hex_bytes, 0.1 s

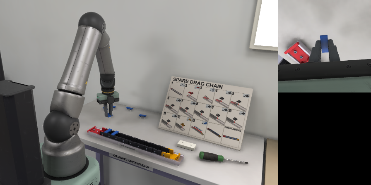R -156 530 1172, 0 100 0, 88 0 48, 15. Base. Camera 603, 1 32 95, 100 -2 0

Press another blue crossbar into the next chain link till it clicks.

78E8067F57FD7E78DAFFF800800800
